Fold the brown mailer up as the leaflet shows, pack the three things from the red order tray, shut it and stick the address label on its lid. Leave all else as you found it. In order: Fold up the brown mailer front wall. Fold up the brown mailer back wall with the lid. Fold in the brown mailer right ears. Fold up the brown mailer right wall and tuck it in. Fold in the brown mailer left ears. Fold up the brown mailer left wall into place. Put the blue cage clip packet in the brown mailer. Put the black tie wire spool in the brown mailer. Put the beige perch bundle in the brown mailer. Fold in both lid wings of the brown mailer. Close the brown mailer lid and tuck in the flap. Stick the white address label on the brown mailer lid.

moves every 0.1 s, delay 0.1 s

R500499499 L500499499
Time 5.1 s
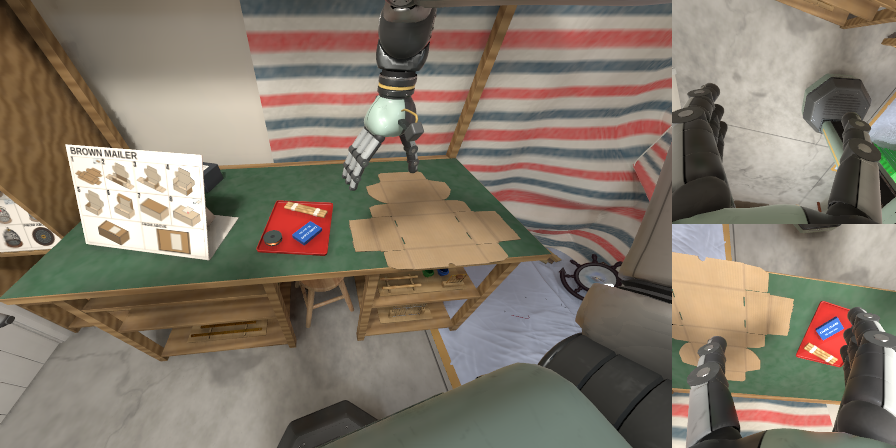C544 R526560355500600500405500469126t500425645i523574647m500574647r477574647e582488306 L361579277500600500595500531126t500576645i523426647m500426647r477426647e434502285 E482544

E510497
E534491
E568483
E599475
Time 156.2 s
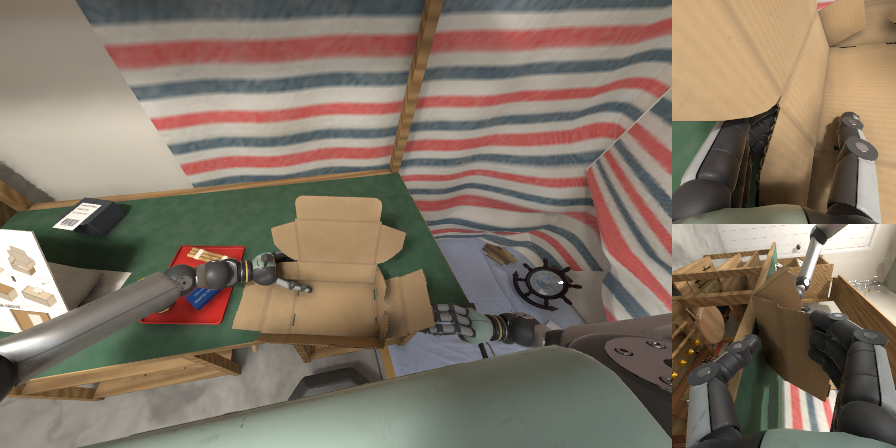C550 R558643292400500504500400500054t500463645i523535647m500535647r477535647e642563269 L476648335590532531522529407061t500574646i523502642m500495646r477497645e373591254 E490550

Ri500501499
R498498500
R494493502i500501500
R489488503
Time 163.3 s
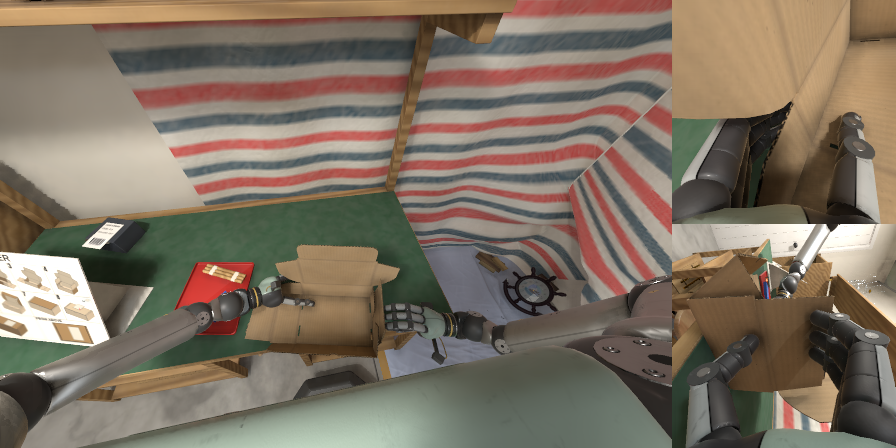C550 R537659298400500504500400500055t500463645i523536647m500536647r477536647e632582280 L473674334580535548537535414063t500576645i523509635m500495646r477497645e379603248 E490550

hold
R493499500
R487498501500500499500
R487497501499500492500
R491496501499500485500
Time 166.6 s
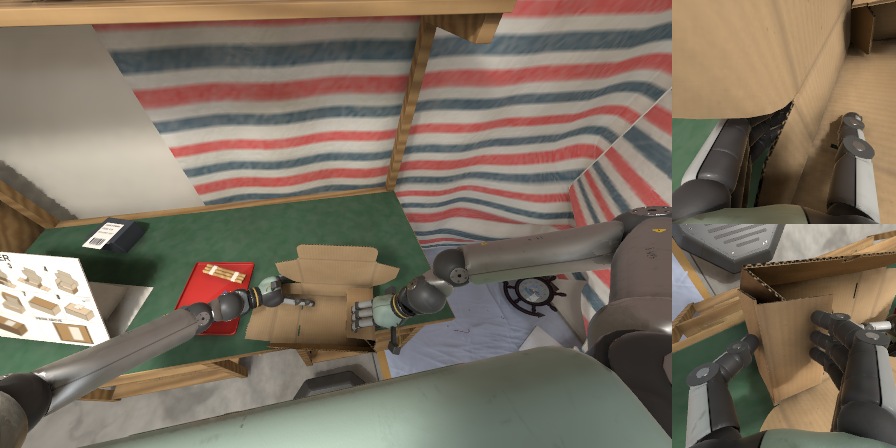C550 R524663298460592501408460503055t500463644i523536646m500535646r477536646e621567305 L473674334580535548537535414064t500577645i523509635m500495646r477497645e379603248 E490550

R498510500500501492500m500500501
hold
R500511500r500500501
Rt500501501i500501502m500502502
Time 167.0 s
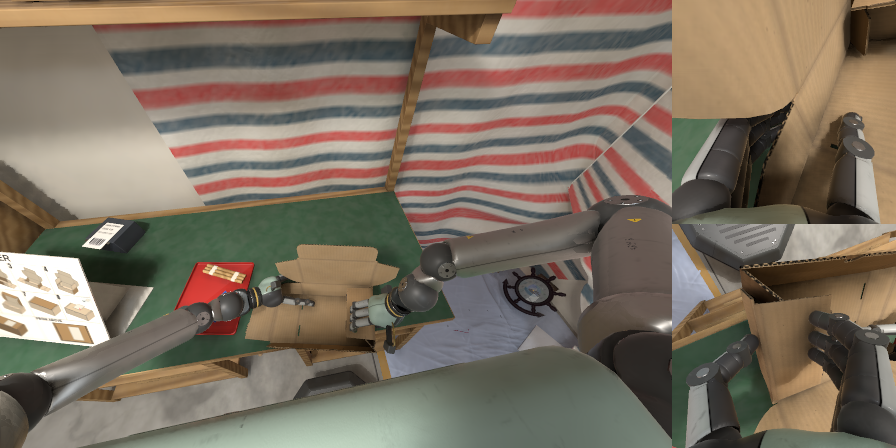C550 R523663299465594502406465504054t500463644i523534646m500534646r477535646e618567308 L473674334580535548537535414063t500576645i523509635m500495646r477497645e379603248 E490550

R500510499t500499501i500503502m500504502r500502501
R501505499500500499500t500495501i500507502m500508502r500507502
R502500498500500503500t500490500i500512501m500513501r500512501
R503498496499502504500t500489500i500518501m500518500r500513500
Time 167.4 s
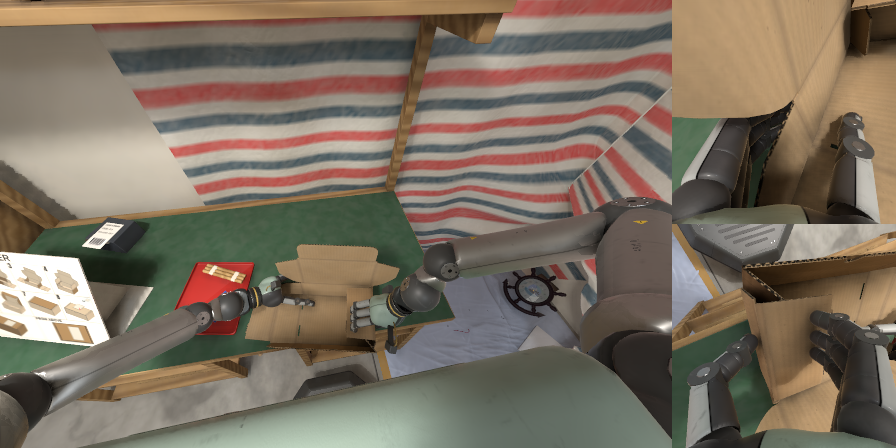C550 R524663298462592501408462504064t500459645i523539647m500541648r477541648e621567304 L474674334581534548537534414064t500576645i523509635m500495646r477497645e379603248 E490550

R506498495499504504500t500488499i500520499m500512499r500511499
R507500494498506505500t500488499i500515498m500509499r500511499
R506503493497508506500t500487500i500508499m500508500r500514499
R504504492495511508500t500487500i500506500m500509500r500516499
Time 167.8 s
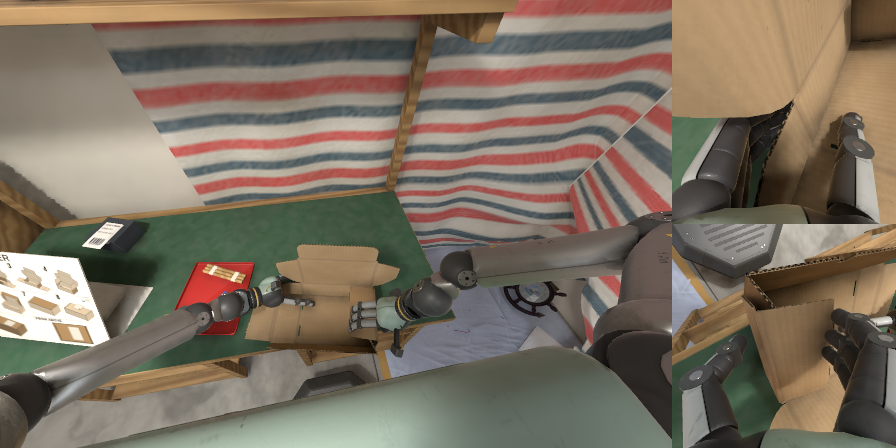C550 R526663296455589502412455513091t500446645i523559646m500555647r477555647e628567296 L474674334580534548537535414064t500576645i523509635m500495646r477497645e379603248 E490550

R503505491494513509500m500507500r500514499
R501505491494514509500i500502500m500505500r500504500
R499505491493514510500m500503500r500497501
R498505490493514510500
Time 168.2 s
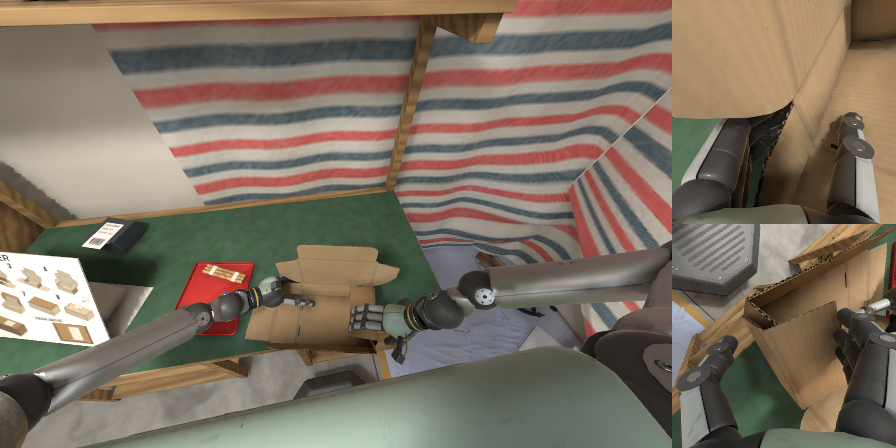C550 R526664292444582504423446535107t500437645i523562647m500563647r477566646e634568287 L473674334580535548537535414064t500576645i523509635m500495646r477497645e379603248 E490550

R497505490493514510500r500495501
R496503491493513510500
R496501493492512510500m500499500r500494501
R494500494491513510500r500493501
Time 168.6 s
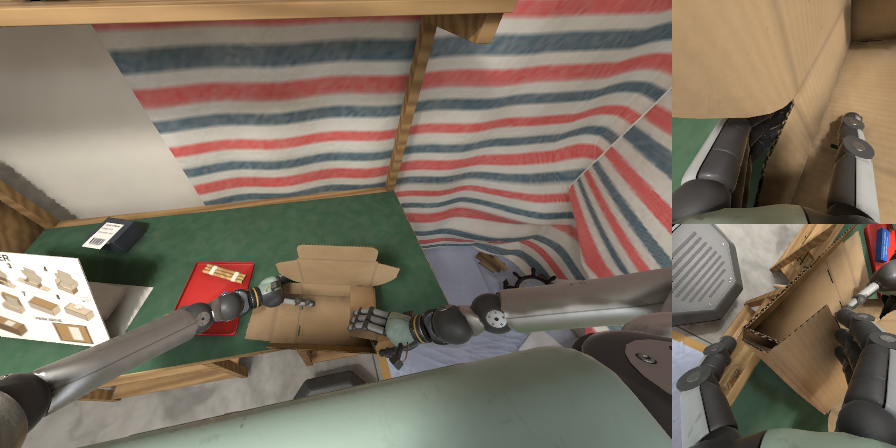C550 R525665289433574507441441555109t500436645i523562647m500563647r477566646e636569282 L474674334580534548537535414064t500576645i523509635m500495646r477497645e379603248 E490550

R493500495491513510500r500492501
R493500497491512511500
R493499499491511511500r500492501
R493498500490511510500
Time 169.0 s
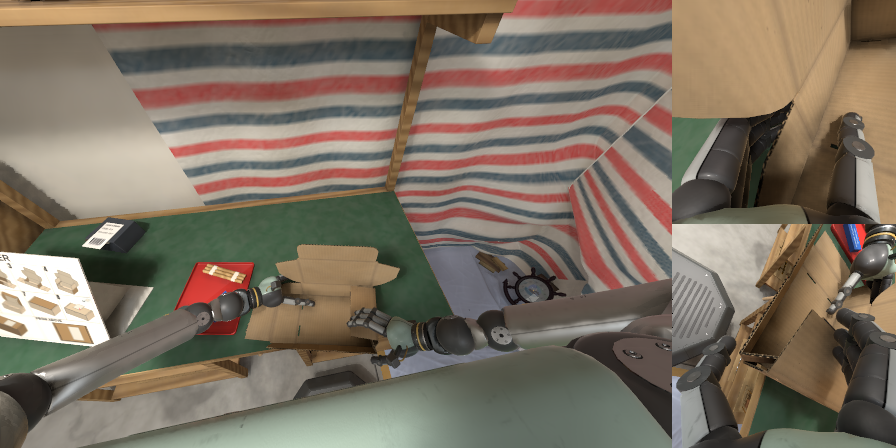C550 R521664288423563511462441571108t500436645i523562647m500563647r477563646e637572280 L474674334580534548537535414064t500576645i523509635m500495646r477497645e379603248 E490550

R493498502490511509500
R494497504490510508500r500494502
R495497507491509508500
R497499508493506506500
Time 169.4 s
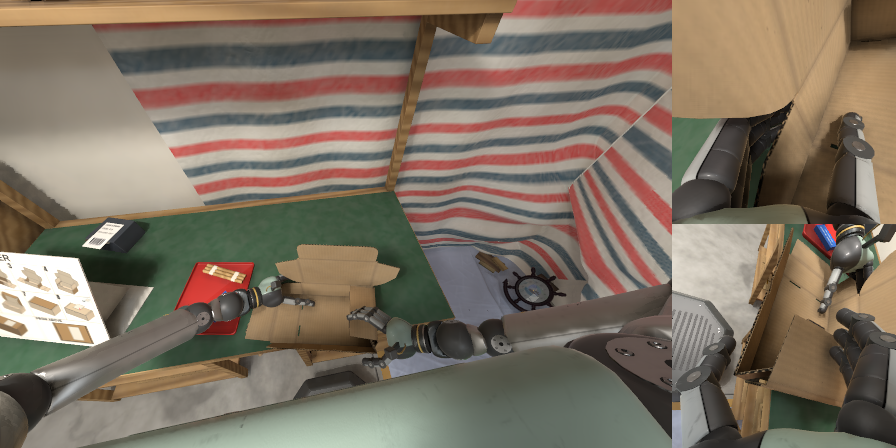C550 R519662290418555515480448583109t500436645i523562647m500563647r477560647e636574279 L473674334580534548537535414063t500576645i523509635m500495646r477497645e379603248 E490550

R498500508495504504500r500497501
R499500510
R500501510r500498501
R500501510r500499501
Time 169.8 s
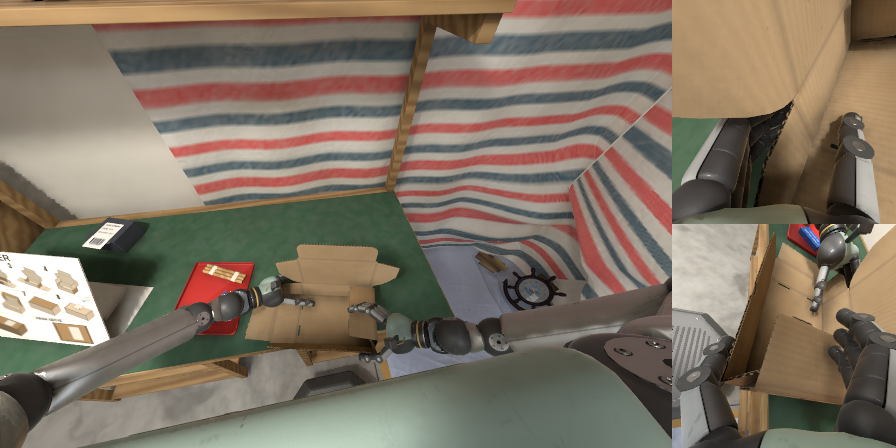C550 R519662293416553516485451586109t500436645i523562647m500563647r477558647e636574280 L473674334580534548537535414064t500576645i523509635m500495646r477497645e379603248 E490550

R499500510r500501500
R500500508e498498507
R500501507r500502500
Rt500501500r500502500
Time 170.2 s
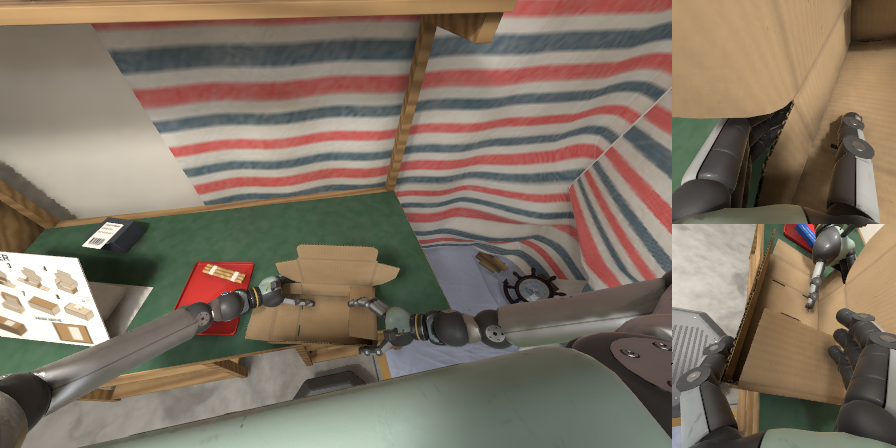C550 R519662297416553516485451586109t500436645i523562647m500563647r477560647e635573282 L474674334580534548537535414063t500576645i523509635m500495646r477497645e379603248 E490550

R500500501499500500500
Rr500501499
Rr500501499
Rr500501499
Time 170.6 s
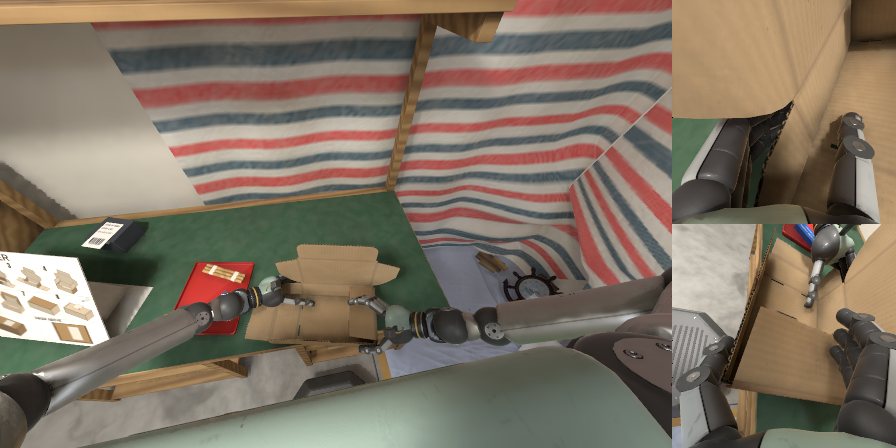C550 R519662297416553516485451586109t500436645i523562647m500563647r477561647e635573282 L474674334580534548537535414063t500576645i523509635m500495646r477497645e379603248 E490550

hold
Rr500501500 Li500502495
Rt500502501 Li500507493
hold
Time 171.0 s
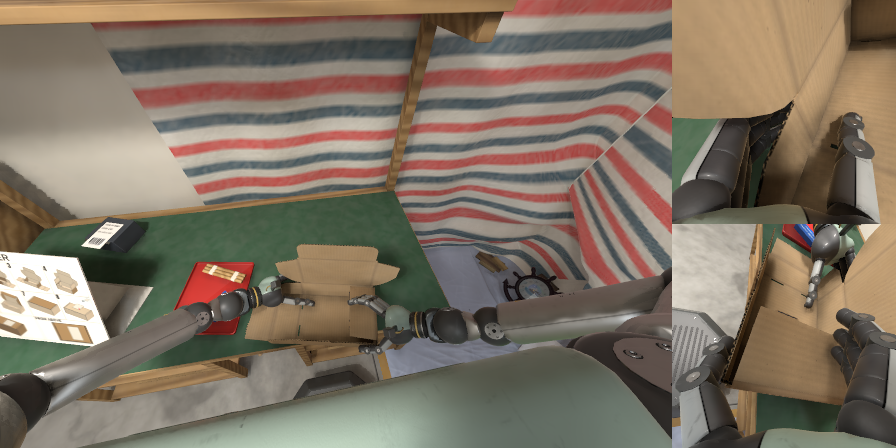C550 R519662297416553516485451586109t500436645i523562647m500563647r477563646e635573282 L474674334580534548537535414063t500576645i523509633m500495646r477497645e379603248 E490550

hold
Rr500499500 Li500505495
hold
Rt500502500
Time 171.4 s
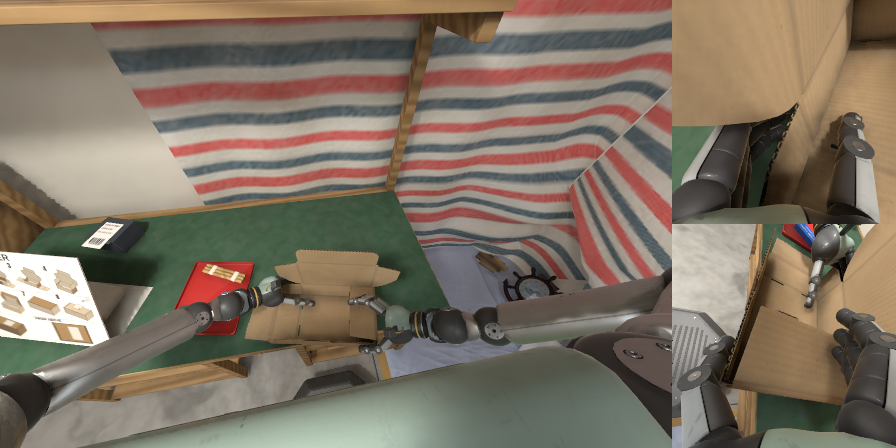C550 R519662297416553516485451586109t500436645i523562647m500563647r477563646e635573282 L474674334580535548537535414064t500576645i523512631m500495646r477497645e379603248 E490550

hold
Rr500499501
Rt500502500
hold
Rr500498501
hold
Rr500498500
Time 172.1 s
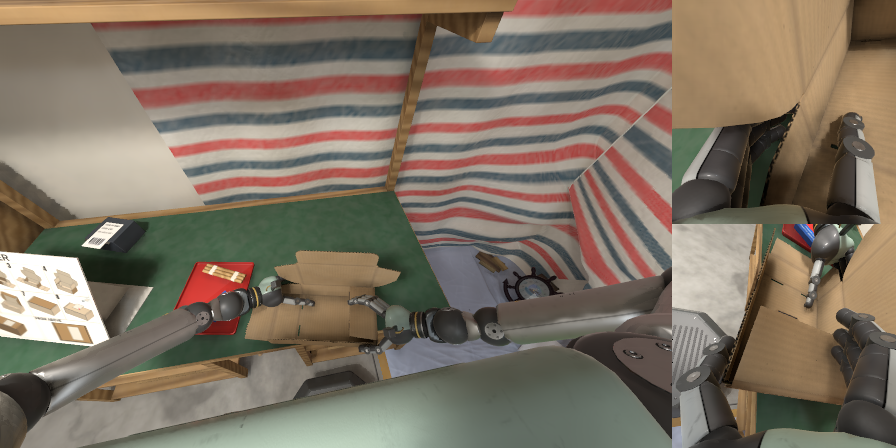C550 R519662297416553516485451586108t500436645i523562647m500563647r477562647e635573282 L474674334580535548537535414064t500576645i523512631m500495646r477497645e379603248 E490550

R500501501
R501502502500499500500
R501505502
R500508501
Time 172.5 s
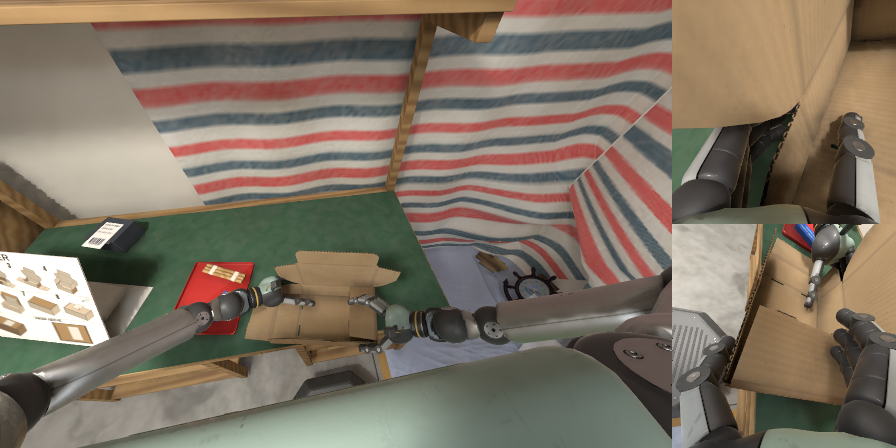C550 R519663298416553515485451586108t500436645i523562647m500563647r477562647e635573282 L474674334580535548537535414064t500576645i523512631m500495646r477497645e379603248 E490550

R500509500
R500509500
R500508500
R500507500
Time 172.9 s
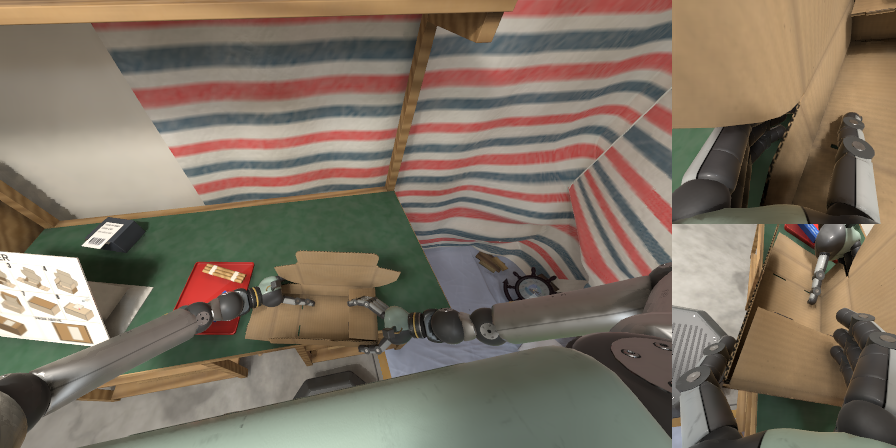C550 R519666298416553515485451586108t500437645i523562647m500563647r477562647e634575283 L474674334580535548537535414064t500576645i523512631m500495646r477497645e379603248 E490550

hold
R500502500
hold
hold
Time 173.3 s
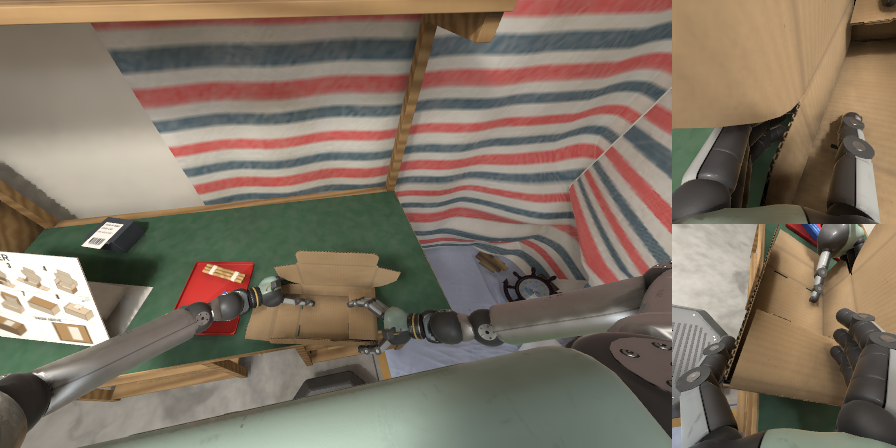C550 R519668298416553515485451586108t500437645i523562647m500563647r477562647e633576284 L474674334580535548537535414064t500576645i523512631m500495646r477497645e379603248 E490550

R500500497t500501501r500500501
R500500494r500500501
R500500490r500499500
R499500488
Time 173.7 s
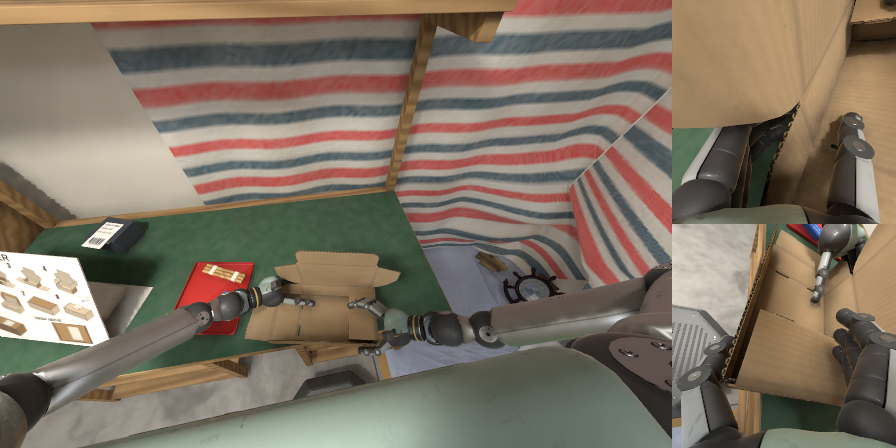C550 R519668296416553515485451586107t500437645i523562647m500563647r477565647e633576283 L474674334580535548537535414064t500577645i523512631m500495646r477497645e379603248 E490550

R500500487501499499500t500499500r500496500
R501501488503498497500
R503503489505495494500t500499499r500496501
R505504491507492492500r500495501
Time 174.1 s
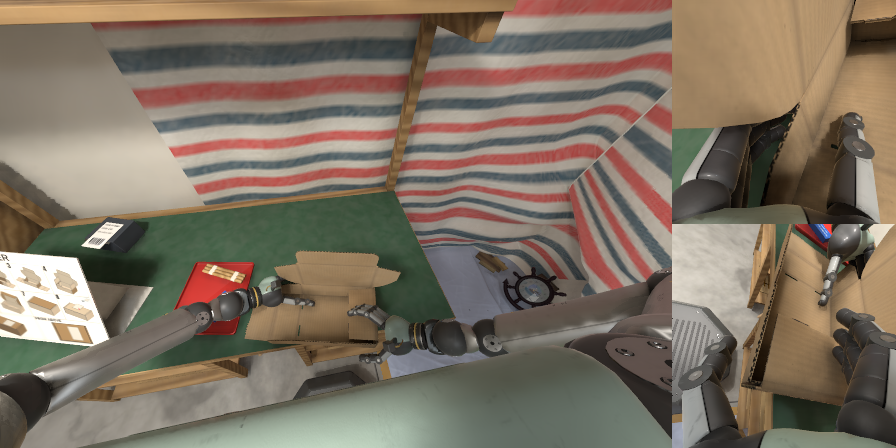C550 R519668291418556515479448583108t500437645i523562647m500563647r477564646e634576282 L474674334580535548537535414064t500577645i523512631m500495646r477497645e379603248 E490550

R506504493508490492500
R505503494509490492500
R506503497509489491500r500494501
R507502499509489489500
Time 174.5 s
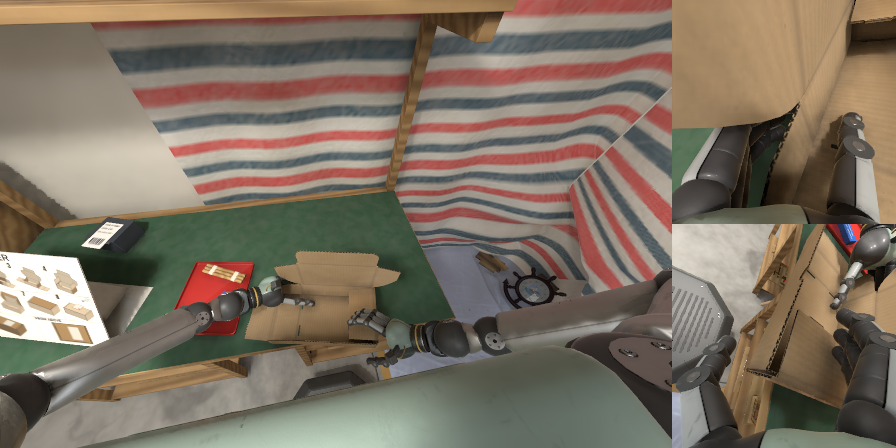C550 R522670289424564511460441570108t500436645i523562647m500563647r477563646e635574282 L474674334580535548537535414064t500577645i523512631m500495646r477497645e379603248 E490550

R507501501508489489500
R507501503508488490500
R508501505508487489500
R508501505508488489500r500495501
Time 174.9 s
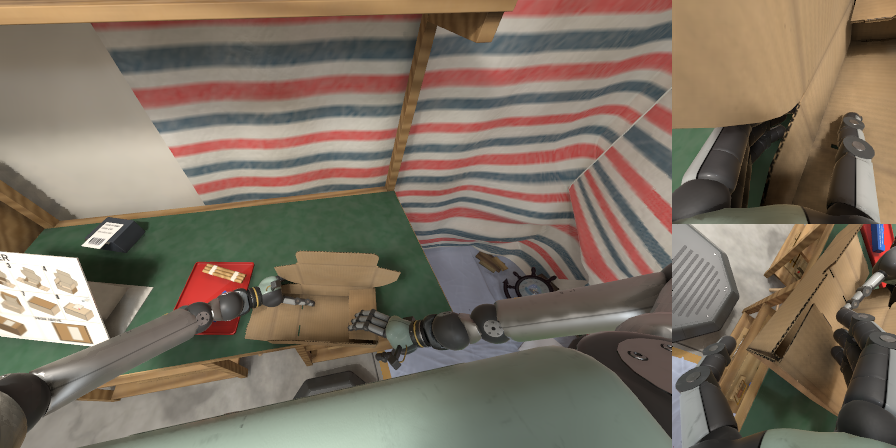C550 R526671290433574507440441553108t500436645i523562647m500563647r477562646e635571283 L474674334580535548537535414064t500577645i523512631m500495646r477497645e379603248 E490550

R507500506507487489500e495493512
R506499508507487488500r500495502
R506498509507486487500
R506498509506486487500r500497501
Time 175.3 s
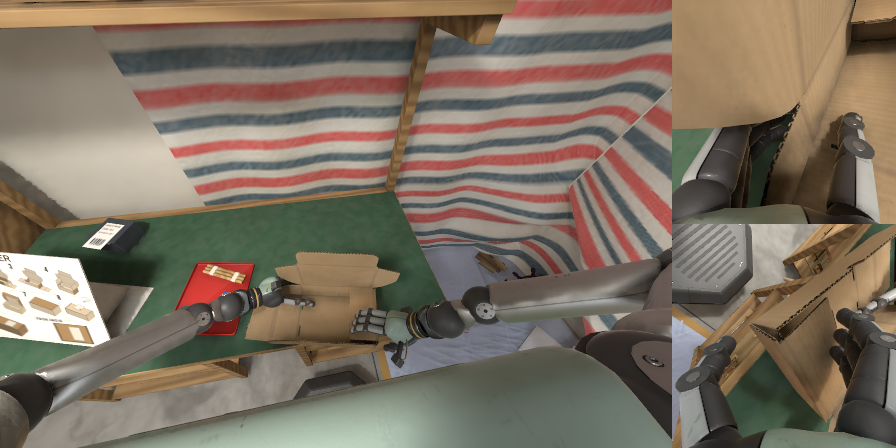C550 R529671293446584504421448533108t500436645i523562646m500562647r477560647e633570288 L474674334580535548537535414064t500577645i523512631m500495646r477497645e380604248 E490550

R505496509505487487500
R503496508503488486500
R503495508503489485500r500498500
R502495508502491485500r500499500
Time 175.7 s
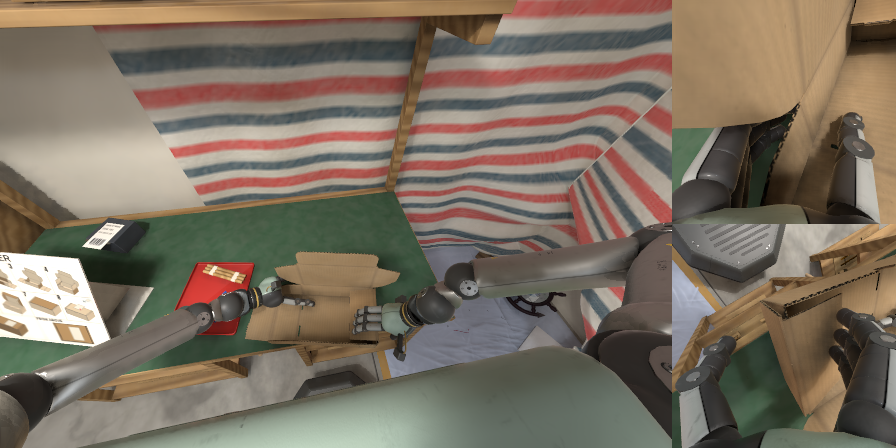C550 R531670297463593501408463513108t500436645i523562646m500562647r477560647e626569298 L474674334580535548537535414064t500577645i523512631m500495646r477497645e380604248 E490550

R501495507501492485500
R501494506501494485500r500499500e461494540
R499494503500497486500r500499500
R498495501500499488500
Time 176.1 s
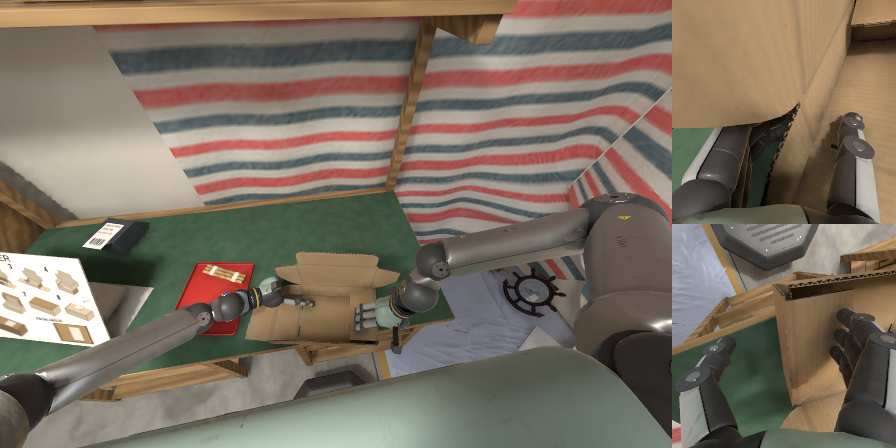C550 R532667299482598501402482504108t500436645i523562646m500563647r477561647e612567313 L474675334580535548537535414064t500577645i523512631m500495646r477497645e380604248 E490550

R499497499500500492500r500500501
R500499499
hold
hold
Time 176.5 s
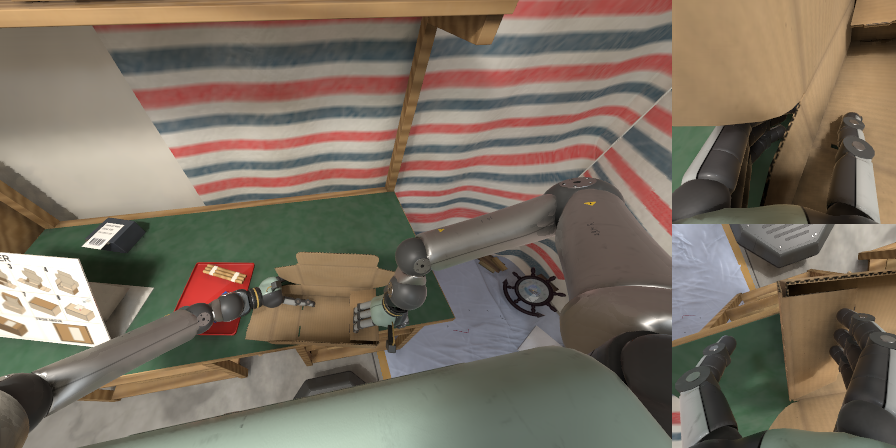C550 R532666299489599501401489504108t500436645i523562646m500563647r477561647e605566318 L474675334580534548537535414064t500577645i523512631m500495646r477497645e380604248 E490550

Rt500509500r500500499
Rt500524503
Rt500529503
Rt500528501
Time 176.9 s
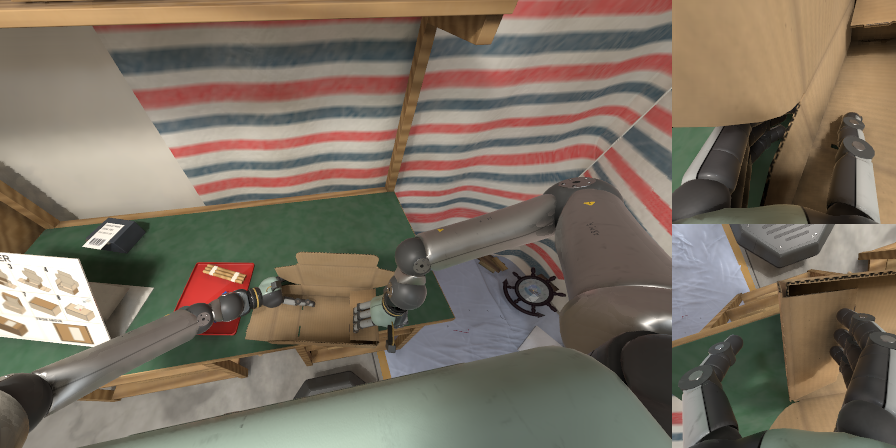C550 R532667299489599501401489504091t500453647i523562646m500563647r477561646e605566318 L474675334580534548537535414064t500577645i523512631m500495646r477497645e380604248 E490550

Rt500527499
Rt500525498r500500501
Rt500523497
hold
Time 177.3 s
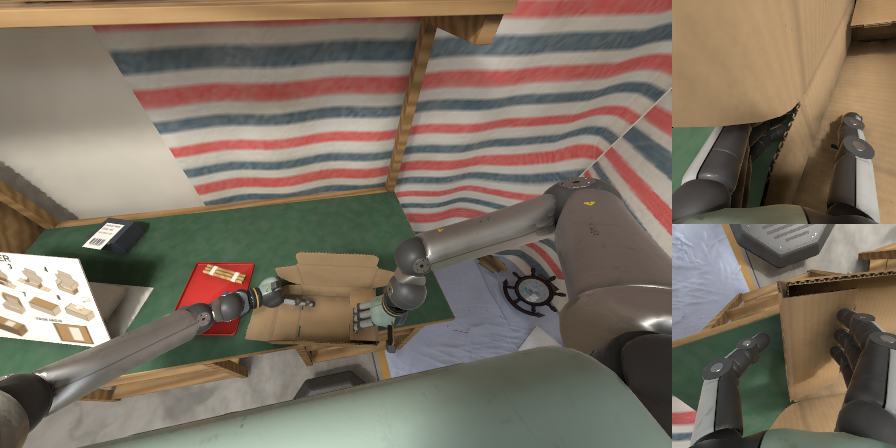C550 R532667299489599501401489504063t500482646i523562646m500563647r477562647e605566318 L474675334580534548537535414064t500577645i523512631m500495646r477497645e380604248 E490550

Rt500509499
hold
hold
hold
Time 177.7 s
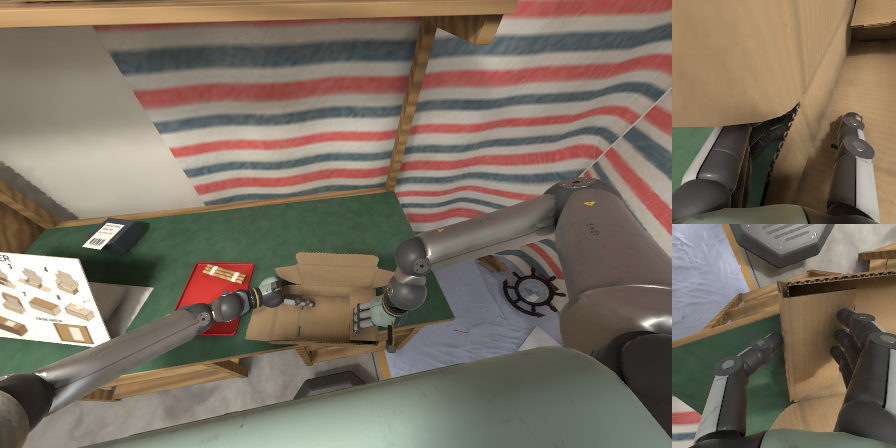C550 R532667299489599501401489504055t500490645i523562646m500563647r477562647e605566318 L474675334580534548537535414064t500577645i523512631m500495646r477497645e380604248 E490550

Ri500485501m500487501r500487501
Ri500481502m500481502r500486501
Ri500481502m500481502
Rt500501498i500482500m500481500r500493500
Rt500502497i500482499m500482499r500496500
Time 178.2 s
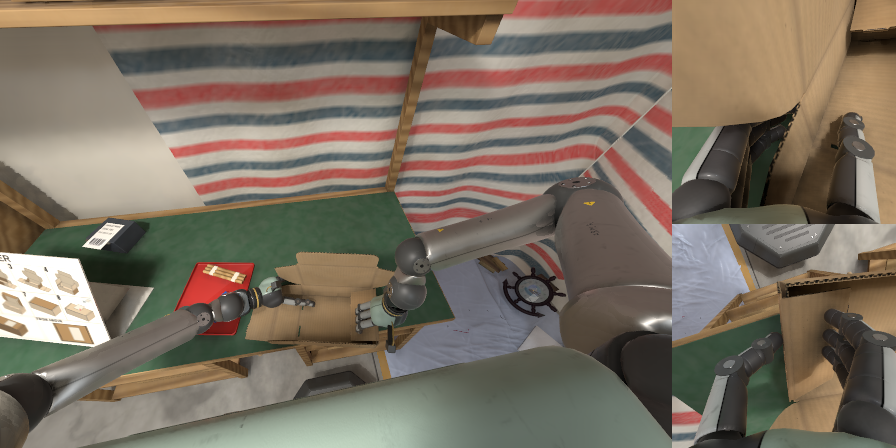C550 R532667299489599501401489504039t500490646i523547648m500547649r477549648e605566318 L474675334580534548537535414064t500577645i523512631m500495646r477497645e380604248 E490550

Rt500503497i500482499m500482499
Ri500484498m500484498
Rt500504498i500489497m500489497
hold
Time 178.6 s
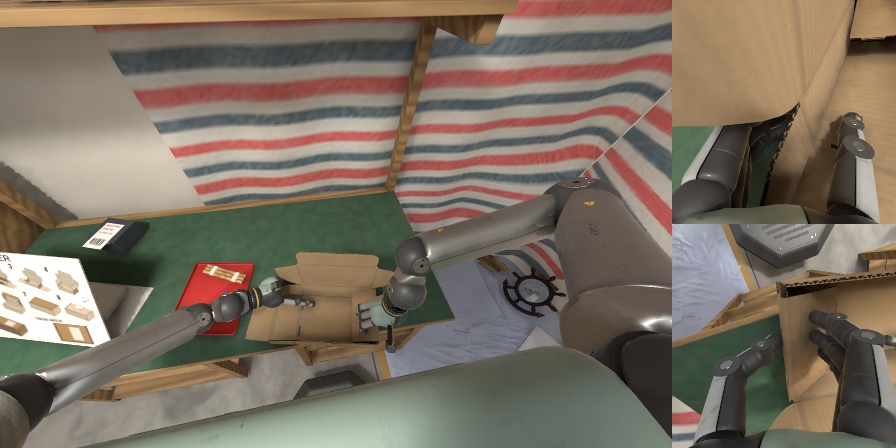C550 R532666299489599501401489504024t500490644i523532647m500532648r477547648e605566318 L474675334580534549537535414064t500577645i523512631m500495646r477497645e380604248 E490550

hold
hold
R501504499
R501508499
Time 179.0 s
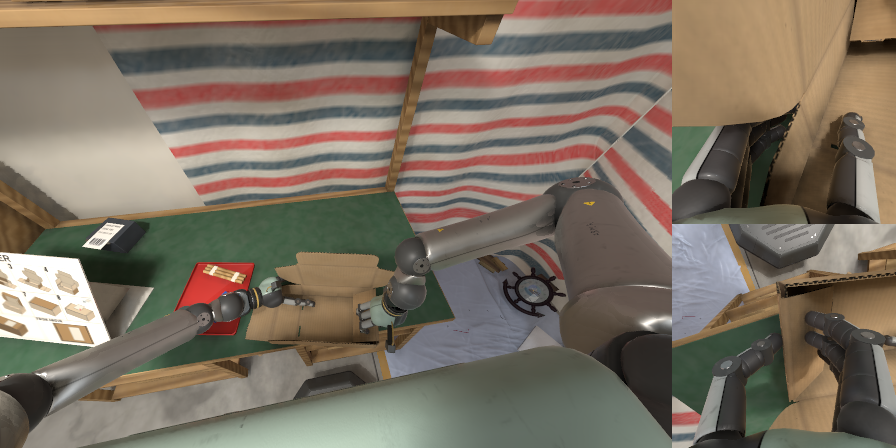C550 R532667299489599501401489504022t500490644i523530646m500530646r477547648e605567318 L474675334580534548537535414064t500577645i523512631m500495646r477497645e380604248 E490550

R500510499
R499510500
R499511500
R500511500t500499502i500513502m500512502
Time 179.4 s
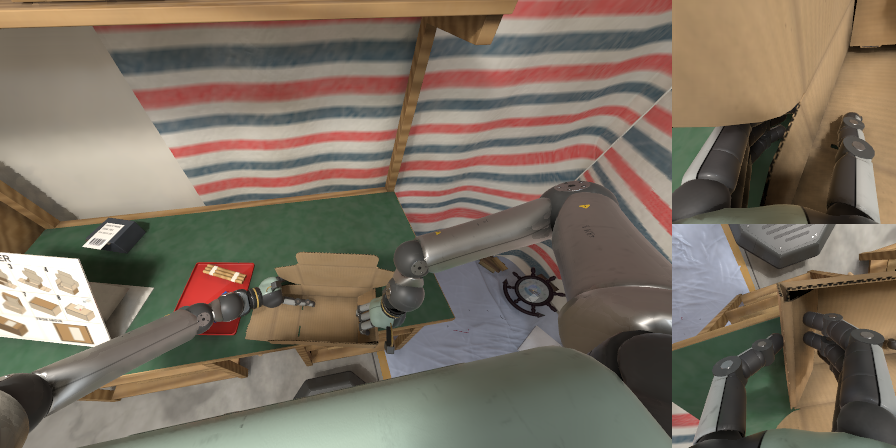C550 R531670299489599501401489504019t500491643i523528645m500528645r477547648e605569318 L474675334580534548537535414064t500577645i523512631m500495646r477497645e380604248 E490550

R500510500t500498504i500518501m500518501
R499509500t500497505i500518501m500518501
Rt500497504i500517500m500516499
R500502500t500499502i500508501m500507500
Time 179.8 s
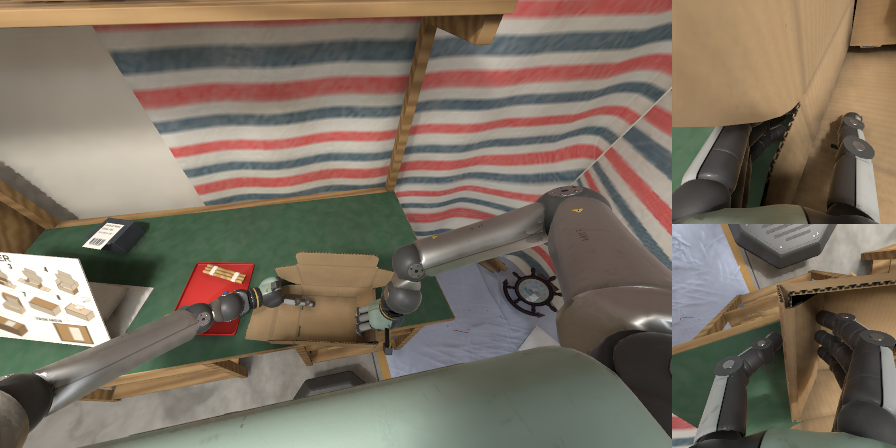C550 R531674299489599501401489504040t500489647i523546646m500546647r477547648e604571317 L474675334580534548537535414064t500577645i523512631m500495646r477497645e380604248 E490550

Rt500502499i500496501m500495500r500498500
Rt500503497i500488500m500489500
Ri500488500m500489500
R498500499t500503496i500489499m500488500r500497500
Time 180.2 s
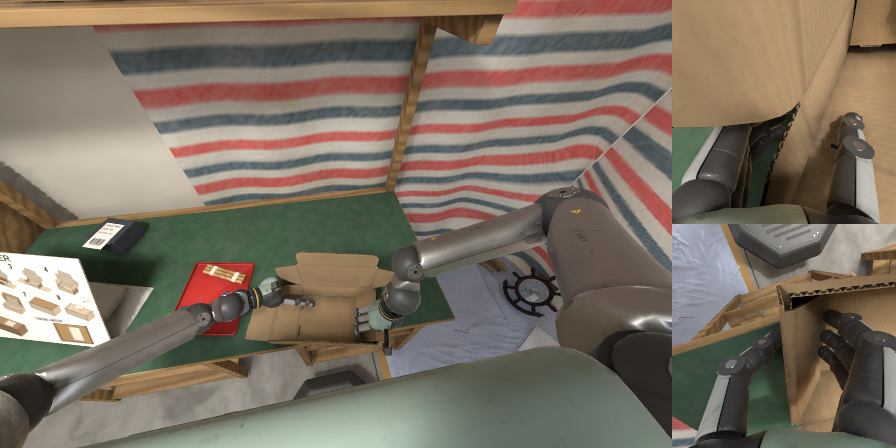C550 R531674299489599501401489504037t500489647i523545647m500544646r477546648e604571317 L474675334580534548537535414064t500577645i523512631m500495646r477497645e380604248 E490550

R496499499t500503494i500486498m500485499
Rt500505494i500485498m500484499
Rt500507494i500486498m500486499
Rt500511495i500492499m500492499
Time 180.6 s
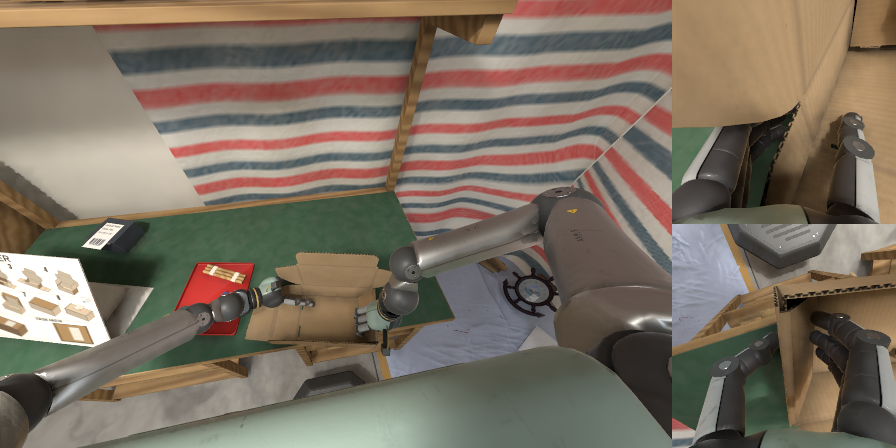C550 R530674299489599501401489504027t500487644i523532646m500532646r477544648e603572318 L474675333580534548537535414064t500577645i523512631m500495646r477497645e380604247 E490550

Rt500513497i500501501m500499500
hold
Rt500503502i500490501m500490500r500492499
Rt500502503i500493503m500492503r500484500
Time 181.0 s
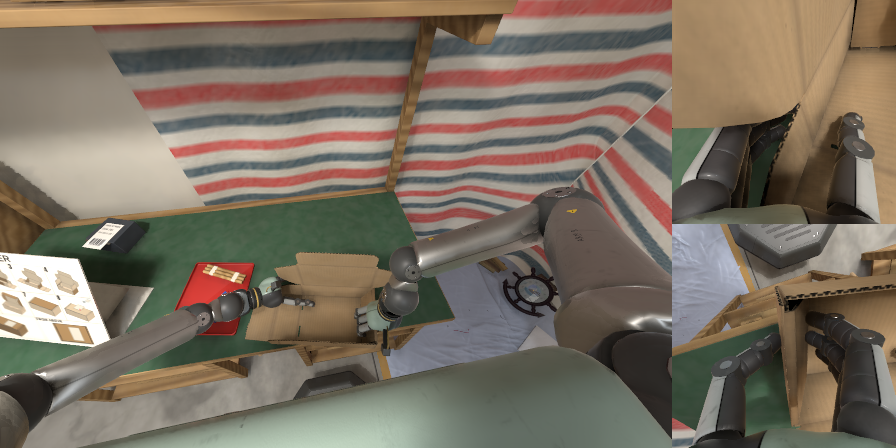C550 R530674299490599501401489504023t500490644i523532647m500531647r477544648e603572318 L473675334580535548537535414064t500577645i523512631m500495646r477497645e379604247 E490550

Ri500493502m500493502r500489501
Rt500505501i500492502r500490502
Rt500507498i500492502r500490501
Rt500509495i500491501m500497500r500488500
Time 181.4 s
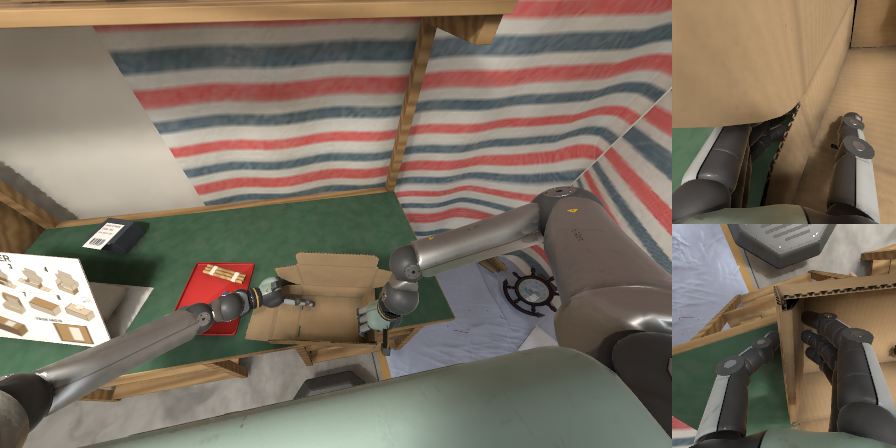C550 R530674299489599501401489504020t500488648i523525650m500526649r477530649e603571318 L474675334580534548537535414064t500577645i523512631m500495646r477497645e380604248 E490550

Rt500510492m500496500r500487499
Rt500508492i500492499m500495501r500487499
hold
Rt500505498m500496501
